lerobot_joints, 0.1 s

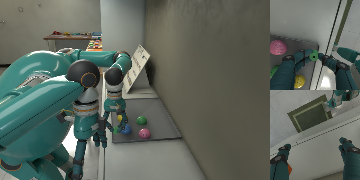R joints -28 81 82 124 -72 115 135, 250 -480 168, 0 0 -100, 36 93 0, 126, tips 0 -75 146, 12 74 147, -12 74 147. L joints 122 9 -72 89 -86 91 -67, 329 -183 65, 0 0 -100, -99 -12 0, 12, tips 0 15 145, 12 -14 146, -12 -15 146. Torso joints 393. Base. Camera 301 -908 543, 14 91 -38, 99 -14 2
{"right_j1.pos": -28.3, "right_j2.pos": 80.8, "right_j3.pos": 82.1, "right_j4.pos": 123.7, "right_j5.pos": -72.4, "right_j6.pos": 115.3, "right_j7.pos": 135.0, "right_grip.pos": 100, "right_thumb_x.pos": 0.0, "right_thumb_y.pos": -74.9, "right_thumb_z.pos": 145.6, "right_index_x.pos": 11.5, "right_index_y.pos": 73.7, "right_index_z.pos": 146.7, "right_middle_x.pos": -11.5, "right_middle_y.pos": 73.7, "right_middle_z.pos": 146.7, "left_j1.pos": 122.5, "left_j2.pos": 9.1, "left_j3.pos": -72.5, "left_j4.pos": 89.0, "left_j5.pos": -86.4, "left_j6.pos": 91.3, "left_j7.pos": -66.8, "left_grip.pos": 10, "left_thumb_x.pos": 0.0, "left_thumb_y.pos": 14.8, "left_thumb_z.pos": 144.6, "left_index_x.pos": 11.5, "left_index_y.pos": -14.1, "left_index_z.pos": 146.3, "left_middle_x.pos": -11.5, "left_middle_y.pos": -15.0, "left_middle_z.pos": 146.4, "t1.pos": 392.9, "forward.pos": 0.0, "left.pos": 0.0, "turn_left.pos": 0.0}

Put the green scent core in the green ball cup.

{"right_j1.pos": -28.3, "right_j2.pos": 80.8, "right_j3.pos": 82.2, "right_j4.pos": 123.8, "right_j5.pos": -72.4, "right_j6.pos": 115.3, "right_j7.pos": 135.1, "right_grip.pos": 100, "right_thumb_x.pos": 0.0, "right_thumb_y.pos": -74.9, "right_thumb_z.pos": 145.6, "right_index_x.pos": 11.5, "right_index_y.pos": 73.6, "right_index_z.pos": 146.8, "right_middle_x.pos": -11.5, "right_middle_y.pos": 73.6, "right_middle_z.pos": 146.8, "left_j1.pos": 123.4, "left_j2.pos": 9.7, "left_j3.pos": -71.5, "left_j4.pos": 89.3, "left_j5.pos": -85.3, "left_j6.pos": 92.2, "left_j7.pos": -66.8, "left_grip.pos": 0, "left_thumb_x.pos": 0.0, "left_thumb_y.pos": 6.8, "left_thumb_z.pos": 141.4, "left_index_x.pos": 11.5, "left_index_y.pos": -7.8, "left_index_z.pos": 144.0, "left_middle_x.pos": -11.5, "left_middle_y.pos": -8.8, "left_middle_z.pos": 143.9, "t1.pos": 393.0, "forward.pos": 0.0, "left.pos": 0.1, "turn_left.pos": 0.0}
